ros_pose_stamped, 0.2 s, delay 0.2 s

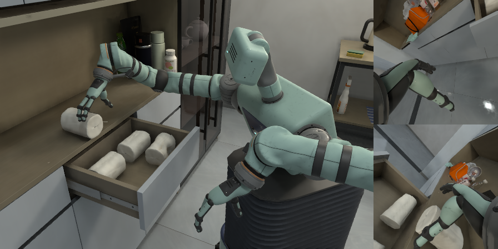R 686 -194 909, 6 6 -100, 73 68 8, 81, tips 13 -27 93, 18 106 94, 3 106 95. L 479 300 860, -1 0 -100, -100 0 1, 81, tips 13 10 103, 18 -89 104, 3 -89 105. Camera 715 721 1367, -30 -82 -49, -94 34 1
right_pose: {position: {x: 0.6857, y: -0.1944, z: 0.9090}, orientation: {x: 0.397, y: 0.917, z: 0.041, w: 0.012}}
right_gripper: {position: 0.0806}
right_thumb: {thumb_x: 0.0132, thumb_y: -0.0269, thumb_z: 0.0933}
right_index: {index_x: 0.0178, index_y: 0.1055, index_z: 0.0940}
right_middle: {middle_x: 0.0033, middle_y: 0.1061, middle_z: 0.0954}
left_pose: {position: {x: 0.4790, y: 0.3004, z: 0.8600}, orientation: {x: 0.706, y: -0.708, z: -0.001, w: 0.004}}
left_gripper: {position: 0.0806}
left_thumb: {thumb_x: 0.0127, thumb_y: 0.0103, thumb_z: 0.1033}
left_index: {index_x: 0.0178, index_y: -0.0890, index_z: 0.1043}
left_middle: {middle_x: 0.0034, middle_y: -0.0895, middle_z: 0.1053}

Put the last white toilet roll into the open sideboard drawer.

right_pose: {position: {x: 0.7285, y: -0.2314, z: 0.8730}, orientation: {x: 0.398, y: 0.916, z: 0.037, w: 0.016}}
right_thumb: {thumb_x: 0.0132, thumb_y: -0.0272, thumb_z: 0.0931}
right_index: {index_x: 0.0178, index_y: 0.1051, index_z: 0.0940}
right_middle: {middle_x: 0.0033, middle_y: 0.1054, middle_z: 0.0959}
left_pose: {position: {x: 0.4788, y: 0.3005, z: 0.8596}, orientation: {x: 0.706, y: -0.708, z: -0.002, w: 0.004}}
